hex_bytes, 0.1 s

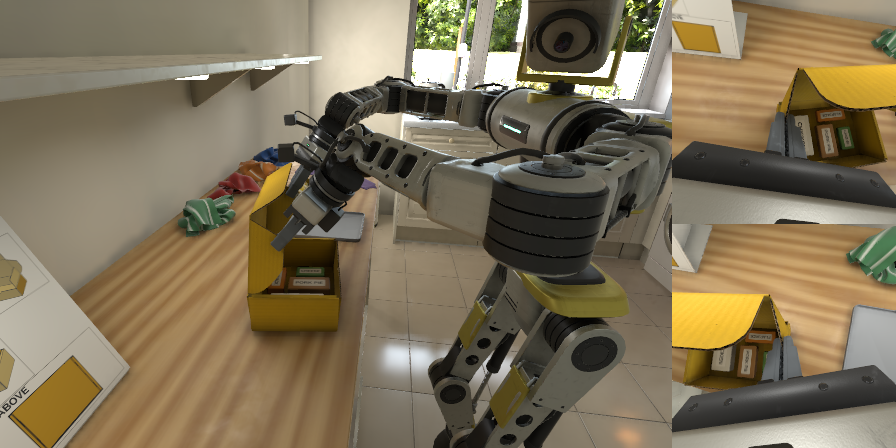R -93 296 857, -53 84 -14, -29 -3 96, 2. L -85 296 600, -61 78 15, 27 3 96, 2. Base. Camera 487, 1 40 92, 100 -2 0

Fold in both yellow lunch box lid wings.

7FB7C97FE78D8008CAFF77FC8337FE87F80B748FF6800800800
